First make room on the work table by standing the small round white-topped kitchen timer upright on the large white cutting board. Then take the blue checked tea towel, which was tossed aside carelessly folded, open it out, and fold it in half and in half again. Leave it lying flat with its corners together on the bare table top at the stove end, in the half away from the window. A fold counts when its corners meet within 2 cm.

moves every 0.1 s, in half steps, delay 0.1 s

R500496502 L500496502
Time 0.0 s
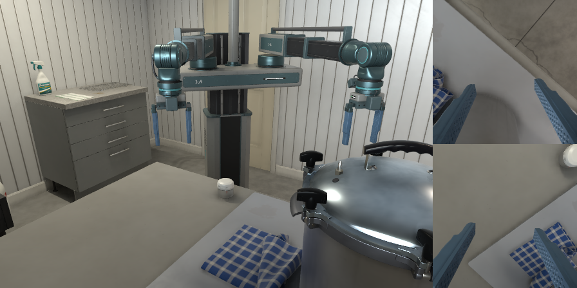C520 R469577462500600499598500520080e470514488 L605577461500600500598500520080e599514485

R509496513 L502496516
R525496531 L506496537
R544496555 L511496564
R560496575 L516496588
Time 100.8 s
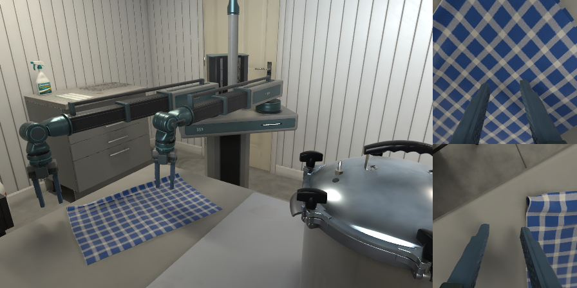C520 R362634469506600494589498545042e374571493 L452634496494600498600506498041e471571516

R496494483500464504500 L503496454502476498500
R496496483500464504500 L503496454502476498500
R496494485500464504500 L503496454500478498500
R496494485500464504504 L503496454500478498500
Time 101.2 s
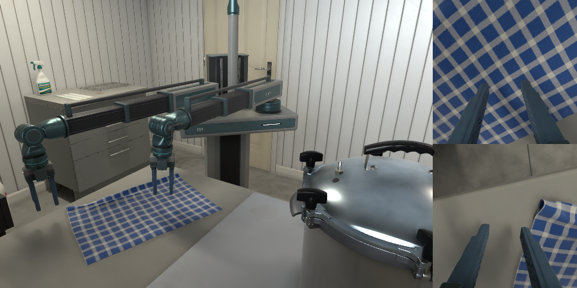C520 R361634465504600496573500568042e374571488 L453634485496600499599504516044e470571505

R496494483500464504500 L503496454500476498500
R496494483500464504505 L505496454500476498504
R496494485502464504500 L505496454500478498500
R496494485502464502500 L503496454500478500505
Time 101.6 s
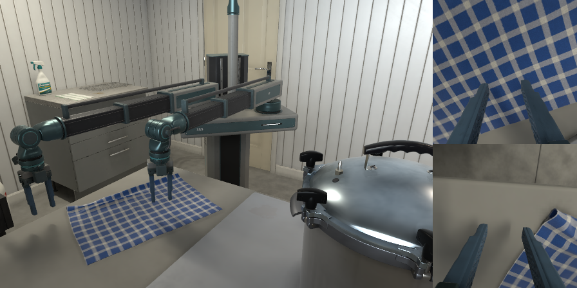C520 R360634461502600497551502586047e373571484 L453634474498600499594503533044e469571495

R496494483502464502500 L503496452500476500500
R496494483502464502503 L503496454500476498500
R498494484502464502500 L503496456500478498500
R496494485502466502500 L503496456500478498500
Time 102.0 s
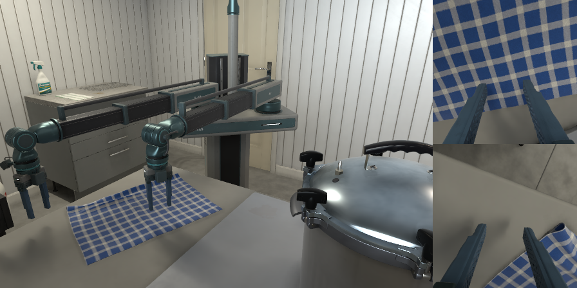C520 R358634457501600499525501597050e372571478 L454634463499600499587501549049e468571485

R497494488500472502500 L504496464500482498500
R499494492500480502500 L503496476500488498500
L503494490500494500500
R500494500500498500500 L502496498
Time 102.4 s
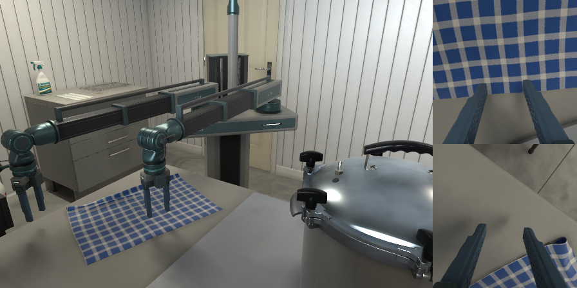C520 R358634455500600500506500600050e372571476 L454634456500600500580500560049e467571478

hold
hold
L500494502
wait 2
R500494504
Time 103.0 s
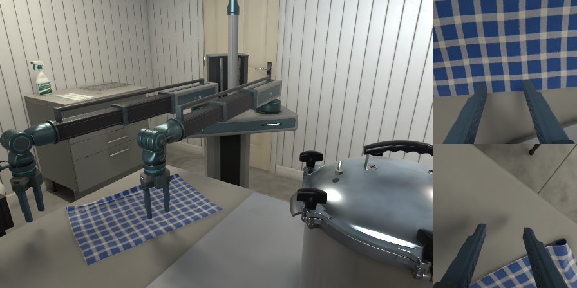C520 R358634455500600500506500600050e372571476 L454634456500600500580500560049e467571478

hold
hold
hold
R507494511500492500497
R514494524500484500496
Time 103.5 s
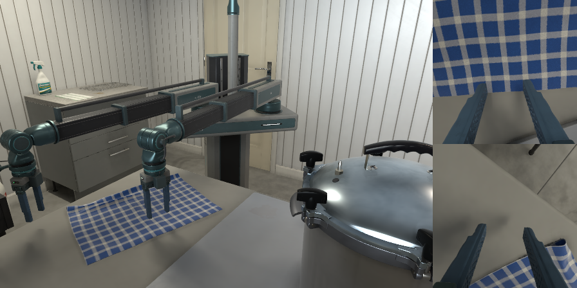C520 R358634456500600500504500600050e372571477 L454634456500600500580500560049e467571478

R520492538500476500500
R523494547500468500500
R527494551500466500500
R527494551500464500496
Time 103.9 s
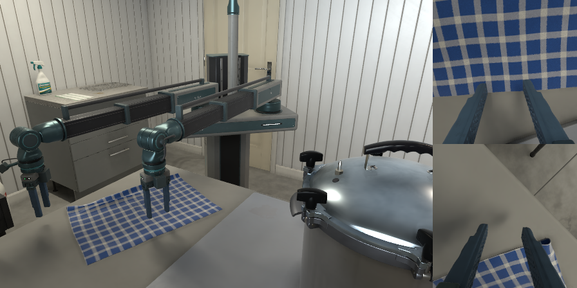C520 R362634464500600500485500599046e377571486 L454634456500600500580500560049e467571478

R527494551500464500500
R527494551500466500500
R527494551500466498500
R525494549500466498500
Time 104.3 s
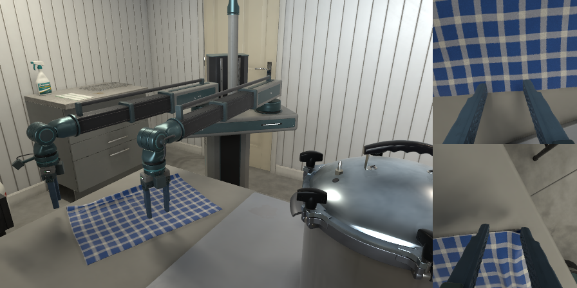C520 R368634476500600500456500590042e383571497 L454634456500600500580500560049e467571478

R520496540500472500500
R515496530500482500497
R508496515500492500500
hold
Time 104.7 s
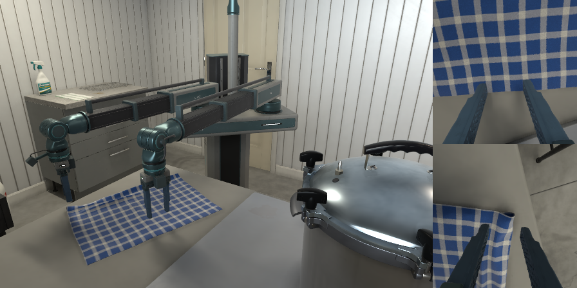C520 R371634482500600500443500582042e387571503 L454634456500600500580500560049e467571478

hold
hold
hold
hold
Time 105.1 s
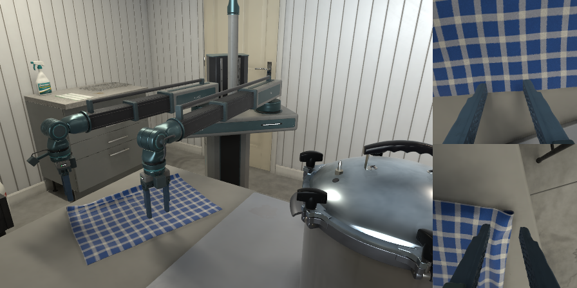C520 R371634482500600500443500582039e387571503 L454634456500600500580500560049e467571478

R502500502 L502500502
R502514502e498518502 L502514502e498518498
R502530502e498534502 L502530502e498534498
R500540502e498542502 L502540502e498542498
R500538502e498544500 L500540502e498544498
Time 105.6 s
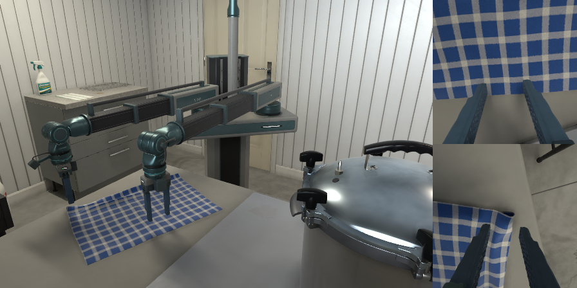C520 R371639482500600500443500582039e386577503 L454639456500600500580500560049e467577478

R502528502e498534500 L500530502e498534498
R502512502e500516500 L502512502e498516498
hold
hold
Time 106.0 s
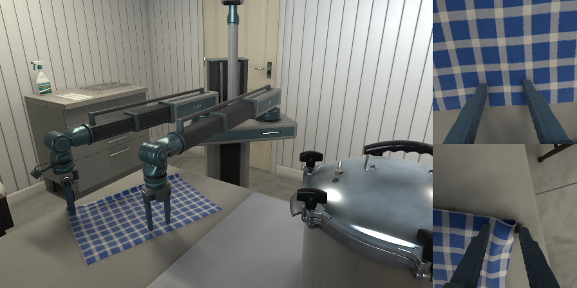C520 R371645482500600500443500582039e387582503 L454645456500600500580500560049e467582478

hold
hold
R500494500498500500487
R500494500498500500474
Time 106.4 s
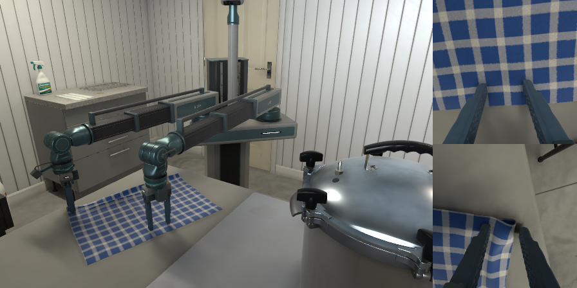C520 R371645482500600500443500582039e386582503 L454645456500600500580500560049e467582478

hold
R498494500500500500461
hold
hold
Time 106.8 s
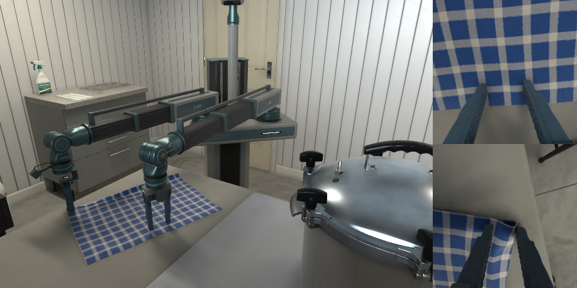C520 R371645482500600500443500582017e386582502 L454645456500600500580500560049e467582478

R500494502
hold
hold
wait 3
R497494508
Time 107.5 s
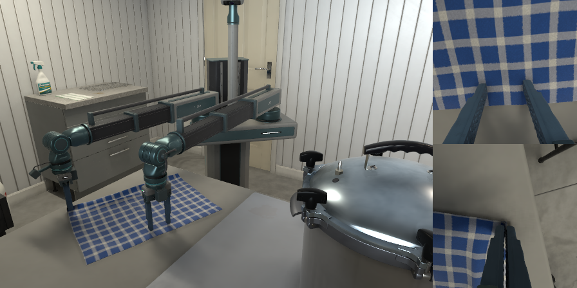C520 R371645482500600500443500582002e386582502 L454645456500600500580500560049e467582478

R490494515
R488494519
R490494517
R495494511
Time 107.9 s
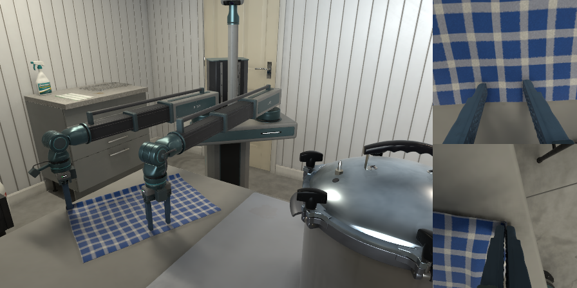C520 R368645485500600500443501582002e384582505 L454645456500600500580500560049e467582478

hold
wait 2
R500494504500500500515
R497494508500500500526
R492494515
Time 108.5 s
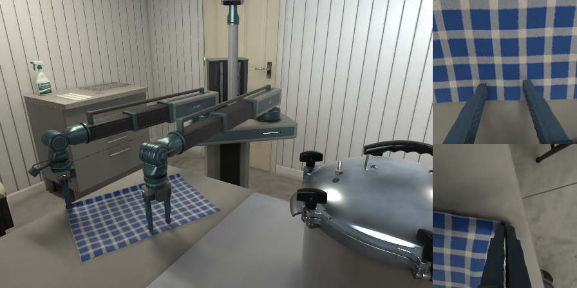C520 R368645486500600500443500582002e383582506 L454645456500600500580500560049e467582478

R488494519500500502528
R488494519
R492494515
hold
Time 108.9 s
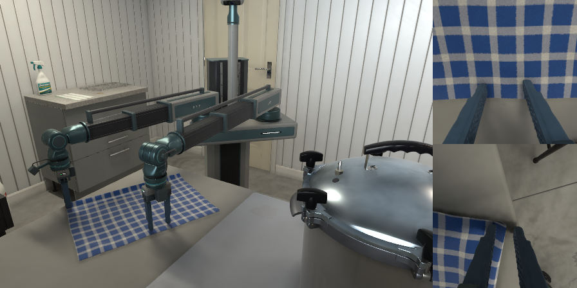C520 R365645489500600500443500582030e381582509 L454645456500600500580500560049e467582478

R500494504
hold
hold
L500494502
R502484500e496490496 L500484502e498490498
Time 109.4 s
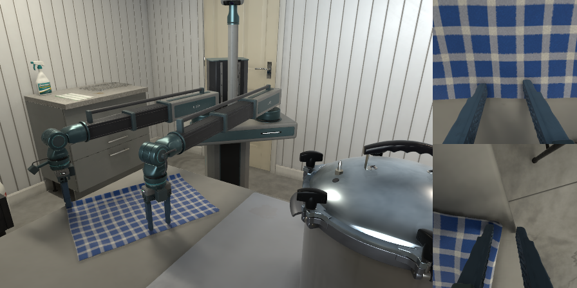C520 R365645490500600500443500582030e381582510 L454645456500600500580500560049e467582478

R502468500e496474496 L502468502e498474498
R502454502e496462498 L502454502e498462498
R502450502e496456498 L502452500e498456498
R500460502e496466498 L502460500e498466498
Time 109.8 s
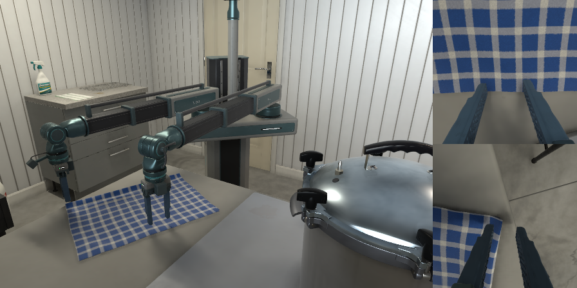C520 R365637490500600500443500582030e381574510 L454637456500600499580500560049e467574478

R500476502e496482498 L502476502e498482498
hold
L500498502
hold
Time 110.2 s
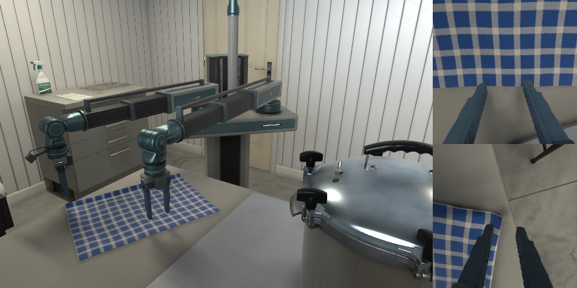C520 R365635490500600500443500582030e381572510 L454635456500600500580500560049e467572478

hold
R510496505500508500500
R521496510500516500503 L500496502
R533494514500526500500 L500494502498500500500
R538494518500534500505 L498494502498502498500
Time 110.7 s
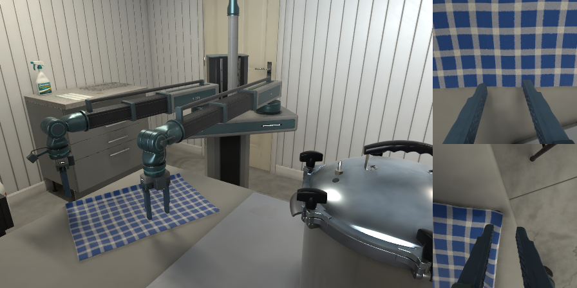C520 R368635491500600500450500587030e385572511 L454635456500600499580500560049e467572479

R540494520500536500500 L498494500498502498500
R542496519500538500500 L498496500
R542496519500538500500 L500496502498502500500
R542494521500538500504 L498496502496502498500
